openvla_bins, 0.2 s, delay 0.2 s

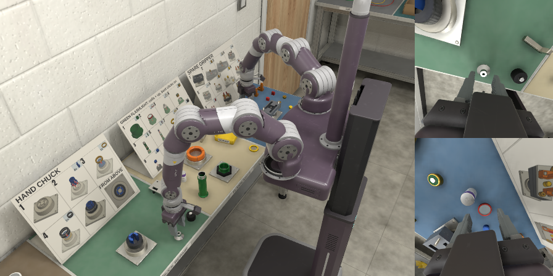R 206 -183 2021, 5 77 64, -52 -53 67, 59. L -111 335 1421, 6 76 65, 48 -59 65, 40. Base. Camera 1221, -5 -76 -64

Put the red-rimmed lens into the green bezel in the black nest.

129 135 135 128 128 128 160 128 128 128 128 128 128 109 128 128 128
